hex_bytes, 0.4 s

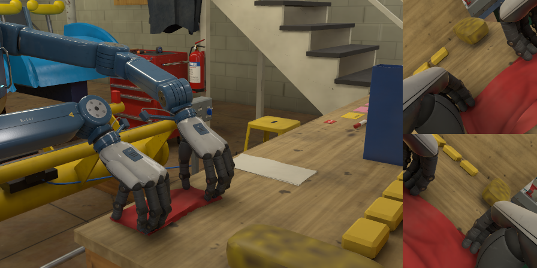R -124 465 888, 6 100 -2, 88 -6 -47, 86, tips 14 -25 171, 30 82 178, 6 82 178, -18 83 173, -40 86 155. L -5 463 1058, 0 100 -1, -69 1 72, 74, tips 21 -9 176, 30 -103 178, 6 -104 178, -17 -105 172, -39 -108 155. Camera 1345, 0 28 96, 100 1 0

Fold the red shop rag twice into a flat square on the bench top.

7FE8087F38008007FF5DF8008008008008008008008008008008008008008008007F57FC7E68008007FF752800800800800800800800800800800800800800800800
